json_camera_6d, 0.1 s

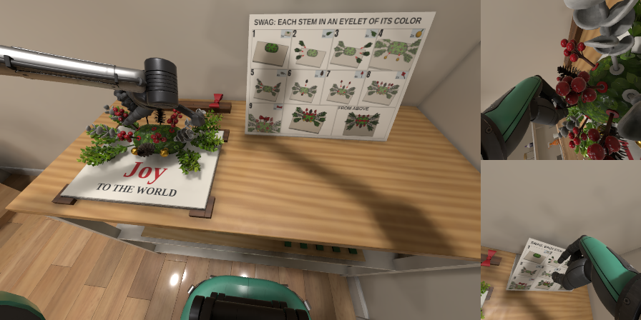R 52 -327 206, 6 54 84, 43 -77 47, 10, tips 15 29 125, 15 65 126, 6 44 75, -10 40 66, -22 39 60. L -294 -110 424, -77 48 41, 19 79 -58, 0, tips 15 -38 125, 16 -52 126, 7 -43 68, -10 -41 61, -21 -40 55. Base. Head 6 36. Camera 1157, -3 -61 -79
{"right": {"position": [0.052, -0.327, 0.206], "rotation": [-0.899, -0.334, 0.283, 0.434, -0.769, 0.469], "gripper": 0.010, "thumb": [0.015, 0.029, 0.125], "index": [0.015, 0.065, 0.126], "middle": [0.006, 0.044, 0.075], "ring": [-0.010, 0.040, 0.066], "little": [-0.022, 0.039, 0.060]}, "left": {"position": [-0.294, -0.110, 0.424], "rotation": [0.606, 0.372, 0.703, 0.188, 0.792, -0.581], "gripper": 0.000, "thumb": [0.015, -0.038, 0.125], "index": [0.016, -0.052, 0.126], "middle": [0.007, -0.043, 0.068], "ring": [-0.010, -0.041, 0.061], "little": [-0.021, -0.040, 0.055]}, "base": [0.000, 0.000, 0.000], "head": [0.105, 0.628]}

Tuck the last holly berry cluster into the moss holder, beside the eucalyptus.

{"right": {"position": [0.052, -0.327, 0.206], "rotation": [-0.899, -0.334, 0.283, 0.434, -0.769, 0.469], "gripper": 0.010, "thumb": [0.015, 0.029, 0.125], "index": [0.015, 0.065, 0.126], "middle": [0.006, 0.044, 0.075], "ring": [-0.010, 0.040, 0.066], "little": [-0.021, 0.039, 0.059]}, "left": {"position": [-0.294, -0.110, 0.425], "rotation": [0.607, 0.372, 0.703, 0.189, 0.791, -0.582], "gripper": 0.000, "thumb": [0.016, -0.043, 0.123], "index": [0.017, -0.047, 0.124], "middle": [0.007, -0.043, 0.069], "ring": [-0.010, -0.042, 0.061], "little": [-0.021, -0.040, 0.055]}, "base": [0.000, 0.000, 0.000], "head": [0.104, 0.628]}
